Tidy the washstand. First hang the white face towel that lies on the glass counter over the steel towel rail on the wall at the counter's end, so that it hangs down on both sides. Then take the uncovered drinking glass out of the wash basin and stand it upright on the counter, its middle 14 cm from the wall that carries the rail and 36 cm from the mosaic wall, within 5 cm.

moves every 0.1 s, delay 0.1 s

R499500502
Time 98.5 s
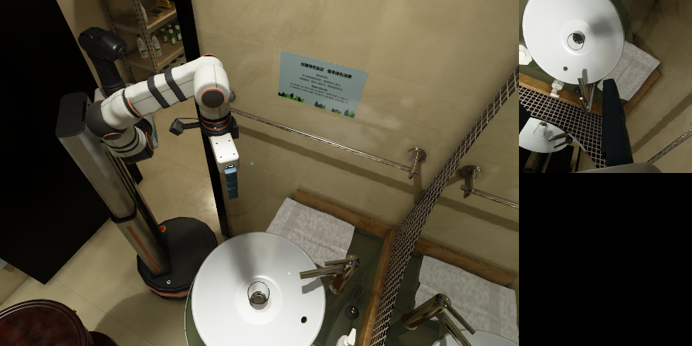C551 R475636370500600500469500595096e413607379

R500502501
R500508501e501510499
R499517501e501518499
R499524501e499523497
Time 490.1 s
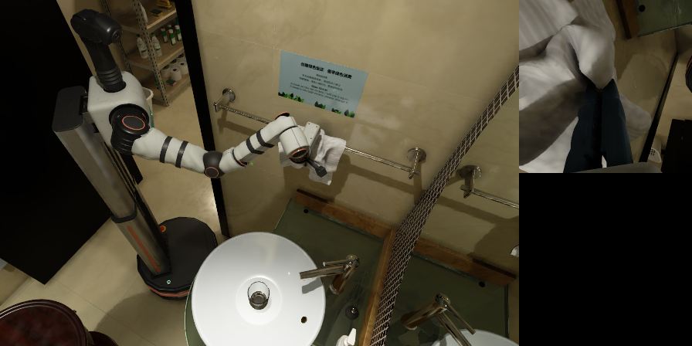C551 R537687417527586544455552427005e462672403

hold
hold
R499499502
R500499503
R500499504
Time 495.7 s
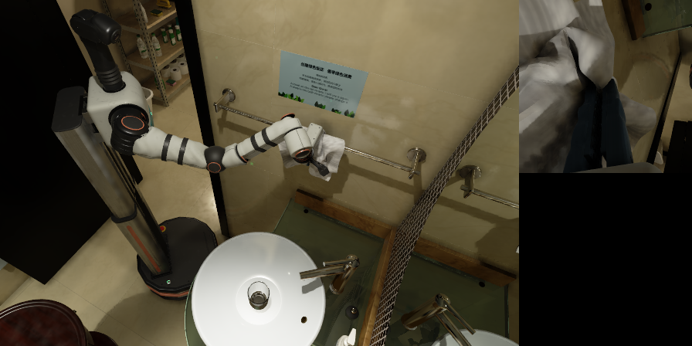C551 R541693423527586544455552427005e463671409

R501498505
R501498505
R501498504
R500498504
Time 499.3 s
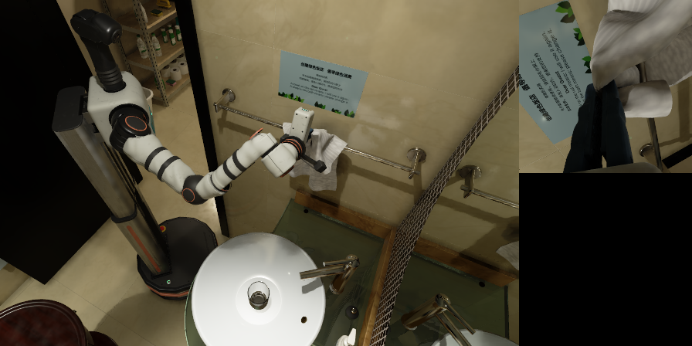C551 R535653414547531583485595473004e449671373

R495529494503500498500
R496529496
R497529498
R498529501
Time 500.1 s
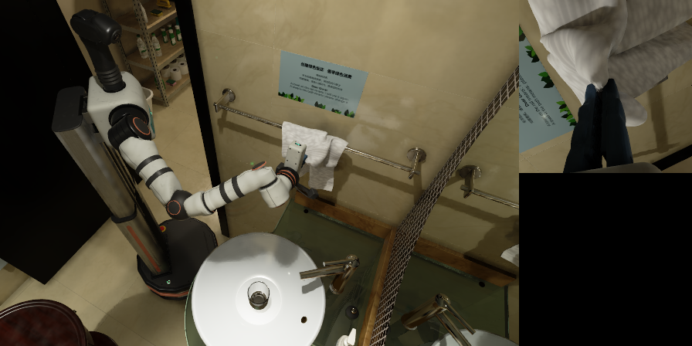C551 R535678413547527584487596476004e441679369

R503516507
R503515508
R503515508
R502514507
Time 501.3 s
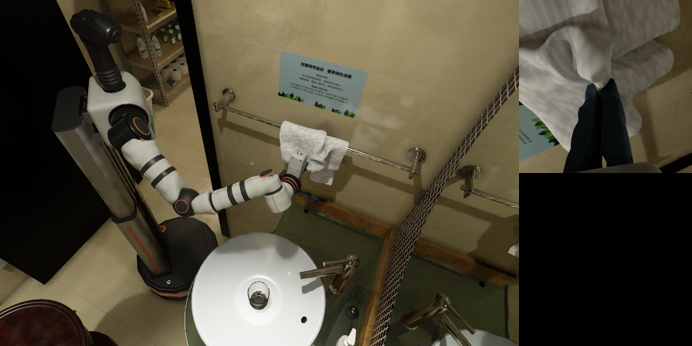C551 R538690417547527584487596477004e443684375

hold
hold
hold
hold
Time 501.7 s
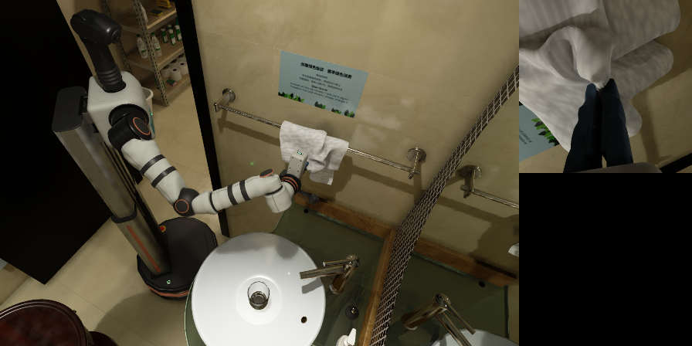C551 R538690417547527584487596477004e443684375

R497501503
R495503505
R493505507
R492506506
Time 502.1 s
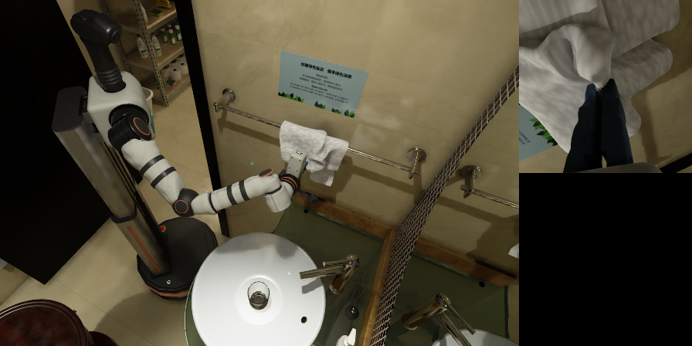C551 R537691419547527584487596477004e442685374

R494503504
R497500502
hold
hold
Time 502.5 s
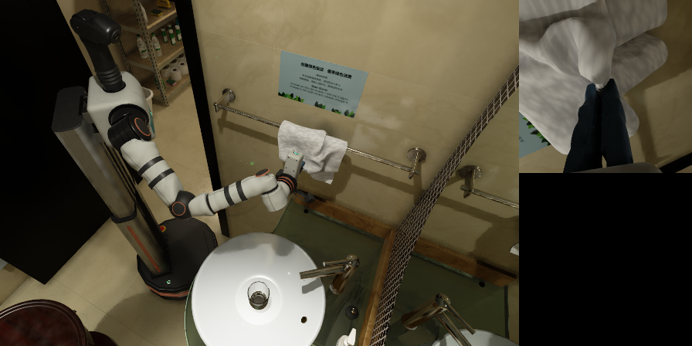C551 R535692420547527584487596477004e440686374

hold
hold
R499499501
R500499500
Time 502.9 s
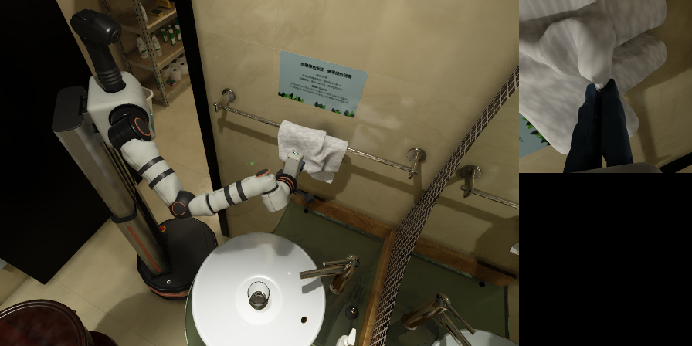C551 R535692420547527584487596477004e441686374

hold
hold
hold
hold
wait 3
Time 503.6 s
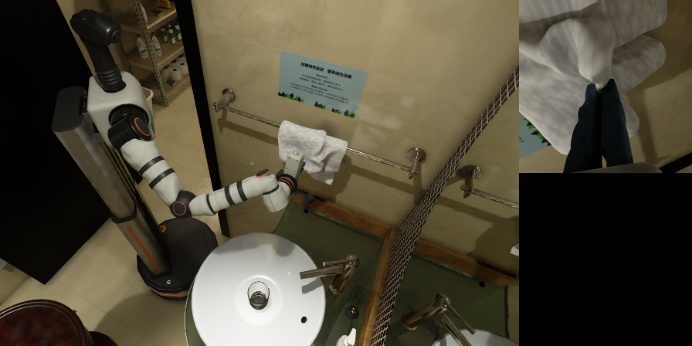C551 R535692419547527584487596477004e441686374

R499499501500500500516
hold
hold
hold
hold
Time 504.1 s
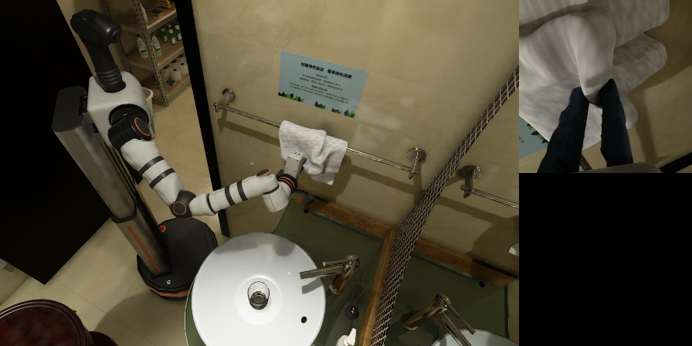C551 R536692419547527584487596477021e441686374

hold
R497500495500500500503
R493501484499500500500
R492501474498502501507
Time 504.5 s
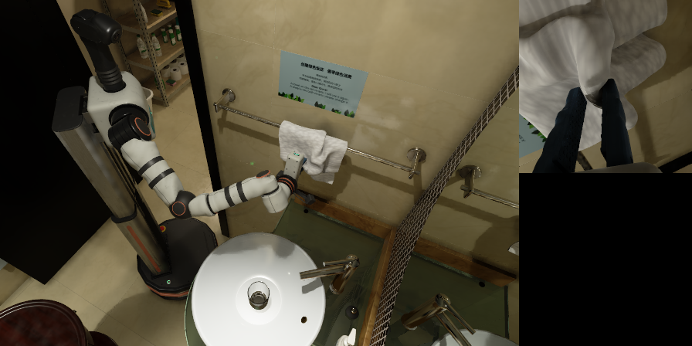C551 R535693416547527584486596476024e440684371

R494502469496504502500
R498502468494506504509
R504502469491509506500
R507502469489511506509
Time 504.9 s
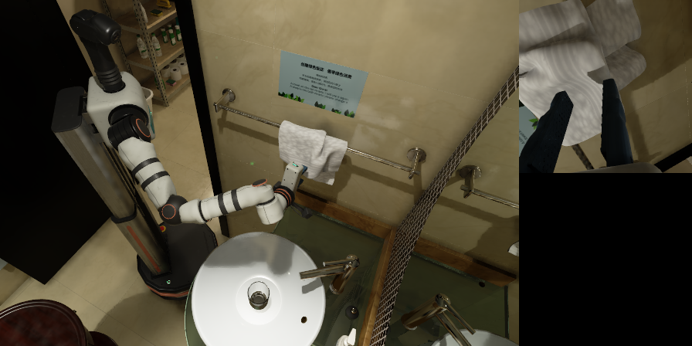C551 R534694402553537576478593470040e436678365

R506502469489511506500
R502502471488512507507
R498502477488512507500
R495501482488512507506
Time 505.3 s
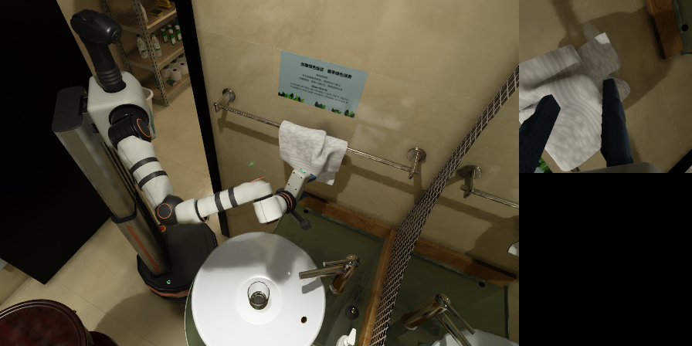C551 R536695389560555558463583460056e434674361

R494500484488512507500
R493500485488511507506
R493501485489511507500
R493502485489511507506
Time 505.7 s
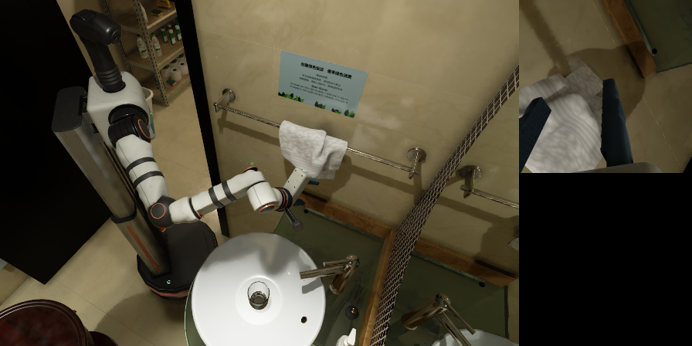C551 R533696382561570537446571454068e432672359

R492501485488511506500
R491500485488512506507
R491501485488512507500
R491501485489511507506
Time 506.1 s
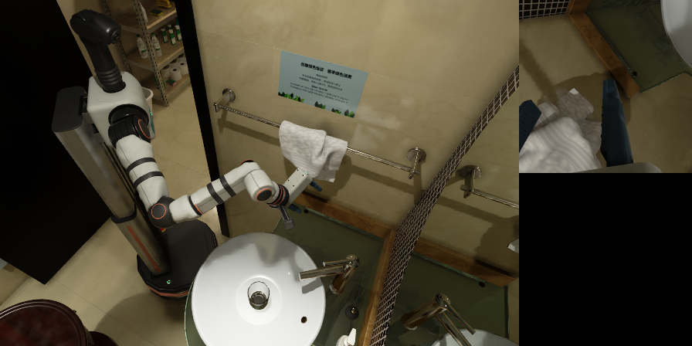C551 R530696374558581513431556454081e433674361

R491500484489511507500
R491499483488511507506
R491500485488511507500
R492500489490510506500
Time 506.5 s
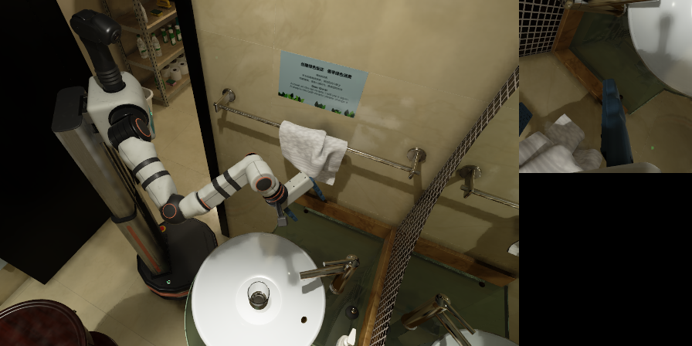C551 R526696367550586489419542459093e439681368

R494500492493507505500
R495500495495504504500
hold
hold
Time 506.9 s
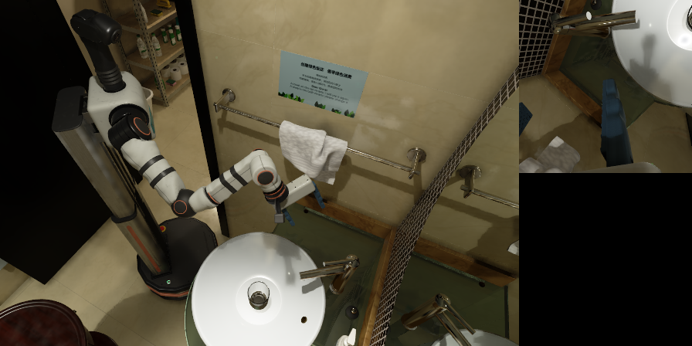C551 R525696364544588480414534463093e443684374

R499499501
hold
hold
R499501501
R499506501e499506498
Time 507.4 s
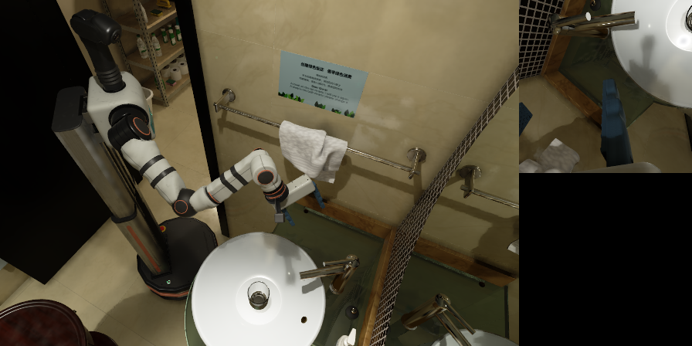C551 R525696364544588479414534462093e443684374

R499513501e499514498
R499520501e499519498
R499524501e497521498
R499522501e498520498
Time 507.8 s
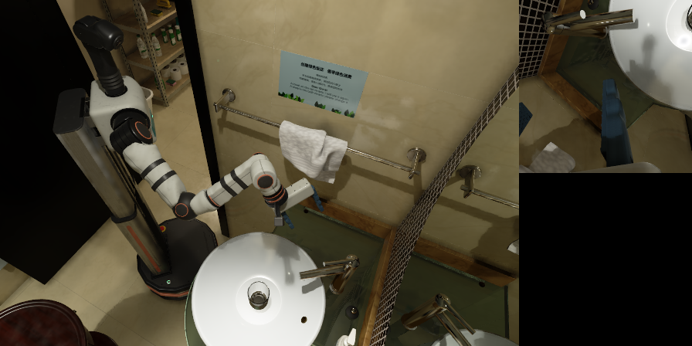C551 R525704364544588480414534462093e442692374

R499519501e499519498
R499518501e500519499
R499518501e500519499
R499518501e500519499
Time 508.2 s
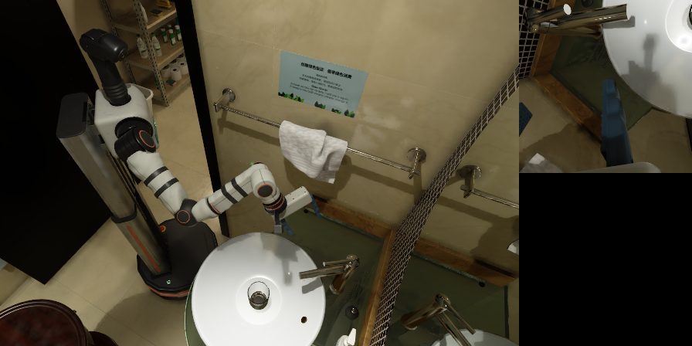C551 R525713364544588479414534462093e442700374

R499518501e499519499
R499517501e500518499
R499517501e500518499
R499517501e500518499
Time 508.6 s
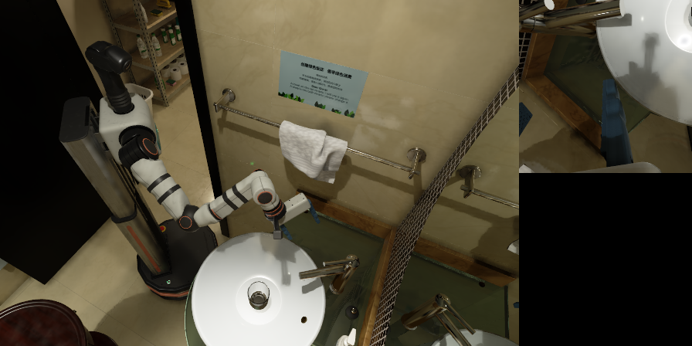C551 R525721364544588479414534462093e442709374

R499514501e501517499
R499508501e502513500
Re501506499
hold
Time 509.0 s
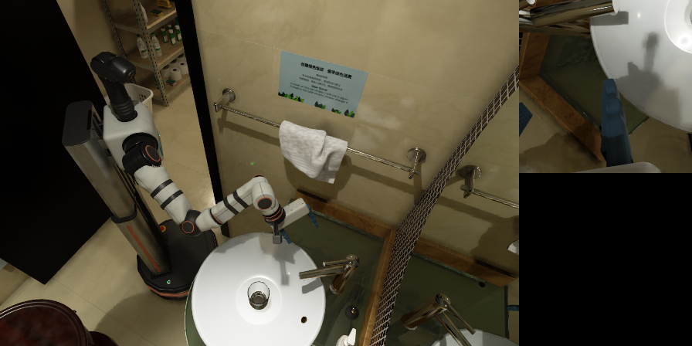C551 R525726364544588480414534462093e443714374

hold
hold
hold
R490509496497503501500
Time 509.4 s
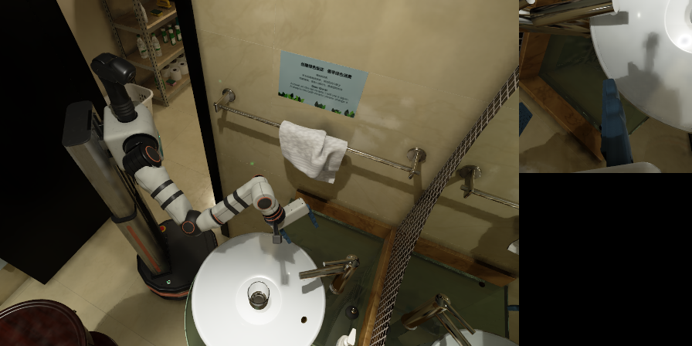C551 R525726364544588479414534462093e443714374

R480520491493506503500
R470526487490509505500
R464530485489511506500
R463533484488511507500
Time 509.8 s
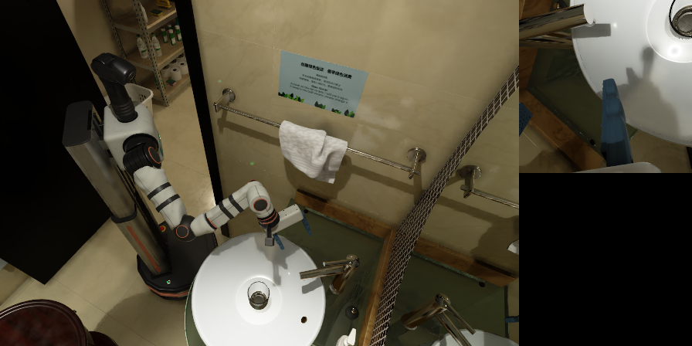C551 R515736360536587465409526468093e433716367

R464534483488512507500
R464534484488512507500
R463533484488512507500
R464532485488512507500
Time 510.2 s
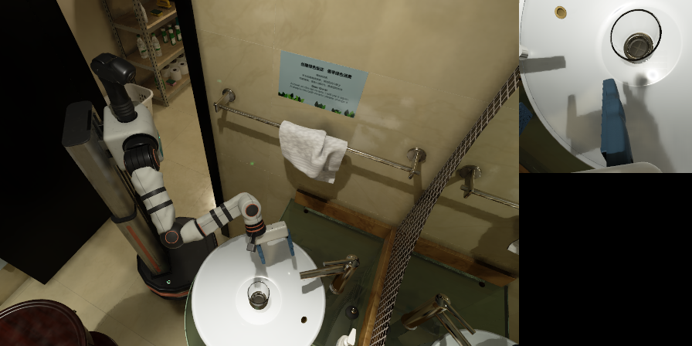C551 R500750352520581445402512481093e423723367

R467530486488511507500
R474523490490508506500
R480516494493506504500
R489508497496503502500
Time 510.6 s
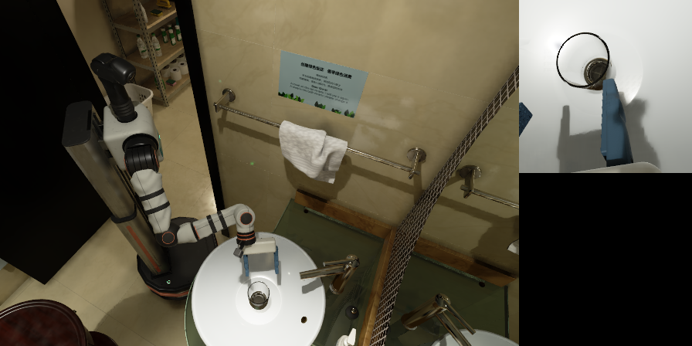C551 R487762346505573432400502495093e418730373

hold
R499500501
hold
hold
hold
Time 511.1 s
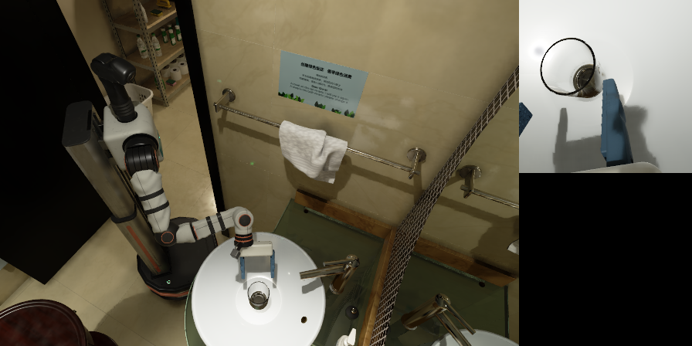C551 R485763346503571430400500496093e418731374

R500500501
R501500501
hold
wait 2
R497501497500501500500
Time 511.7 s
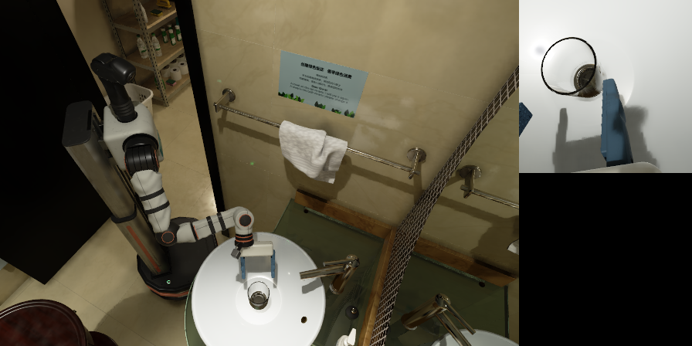C551 R486763346503571430400500496093e418731374

R496502494
R497505492
R498508491
R499509491
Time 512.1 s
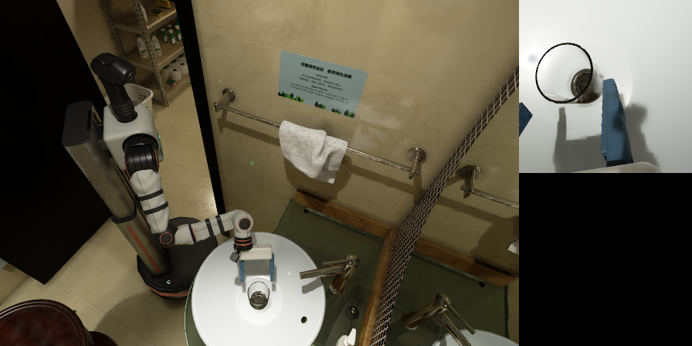C551 R484766342502571430400500497093e417729371

R499510491
R499510491
R500510491
R501510491
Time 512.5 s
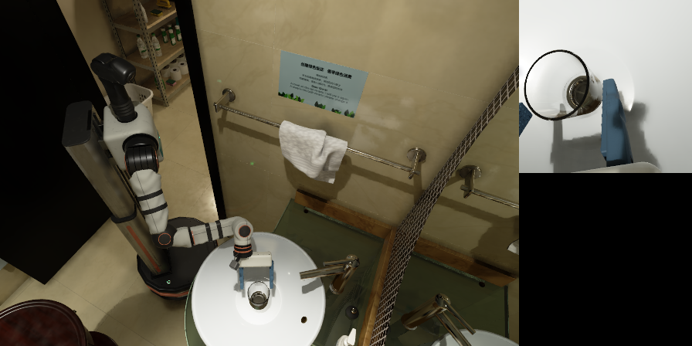C551 R484771338502571430400500497093e416729371

R501510491
R500511489
R499513487
R500513487
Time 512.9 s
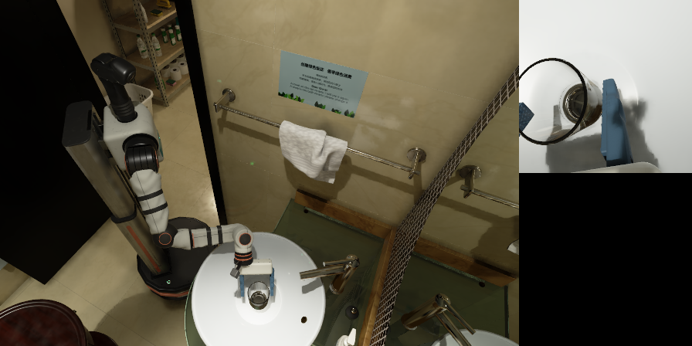C551 R485776332502571430400500497093e416729371

R502512489500500500492
R503507494
R504501499
R502499501
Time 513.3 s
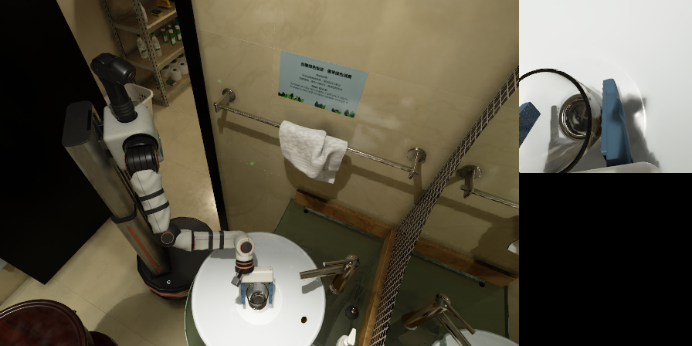C551 R486780329501571430400500498085e419730373

hold
hold
R500499501500500500480
hold
hold
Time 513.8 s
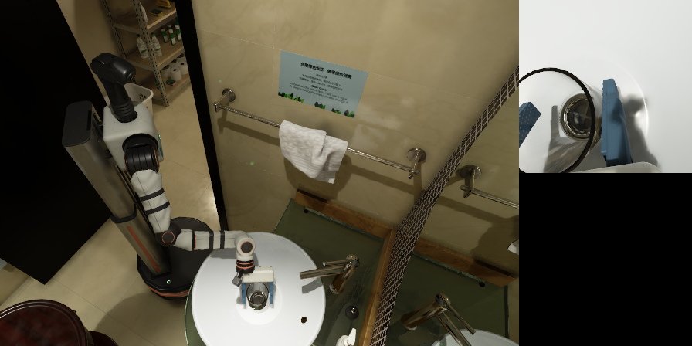C551 R486779329502571430400500498085e419730373

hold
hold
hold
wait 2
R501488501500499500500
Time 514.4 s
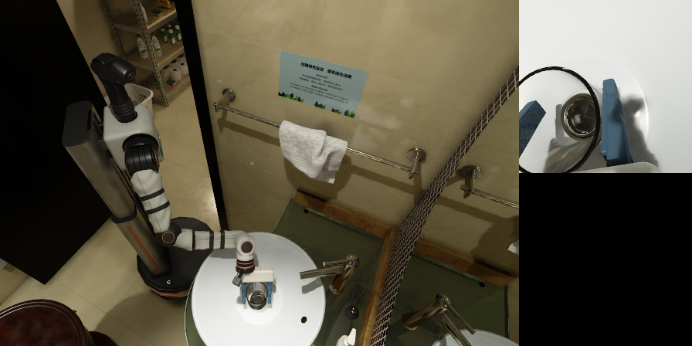C551 R486779329502571430400500498078e419730373

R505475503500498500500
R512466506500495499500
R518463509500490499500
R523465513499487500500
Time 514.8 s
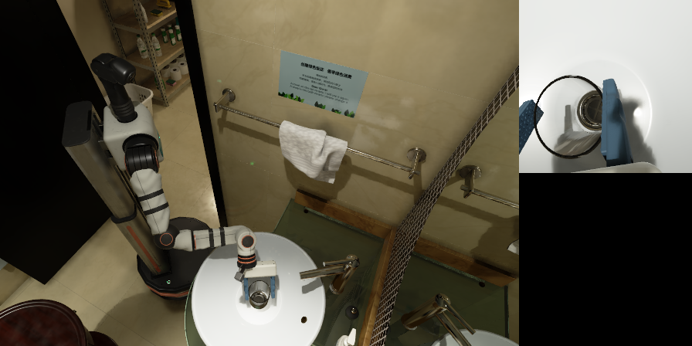C551 R491767331508572431401500488080e419725367

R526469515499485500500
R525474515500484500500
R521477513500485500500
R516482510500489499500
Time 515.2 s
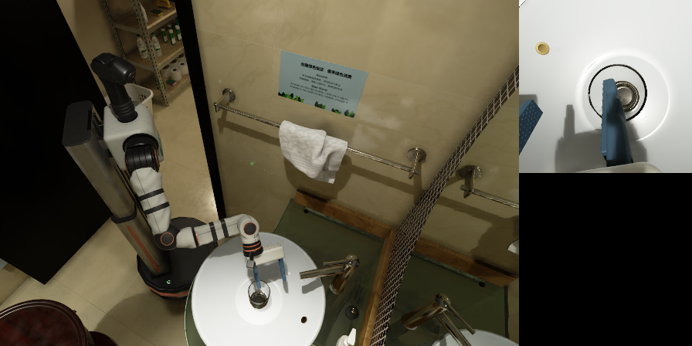C551 R502755337524571434406500466079e422721365

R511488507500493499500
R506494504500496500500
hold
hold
